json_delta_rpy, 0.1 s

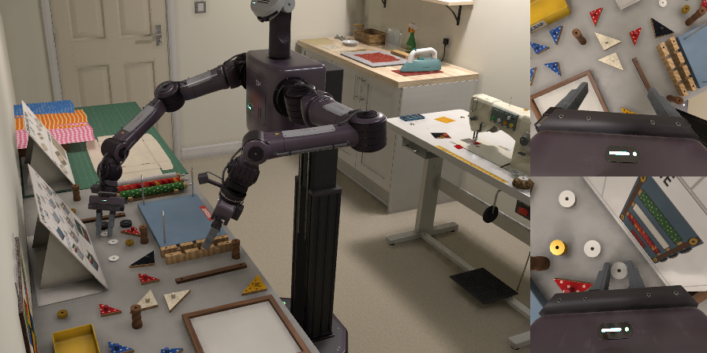R 648 -98 15, 23 39 -89, 86 -51 0, 29. L 414 379 214, 37 -21 -91, -50 -87 0, 110. Base. Camera 818 1696 997, -36 -84 -41, -92 39 1

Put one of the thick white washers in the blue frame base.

{"right": {"position": {"x": -0.1, "y": -0.5, "z": 5.9}, "grip": 0.00}}
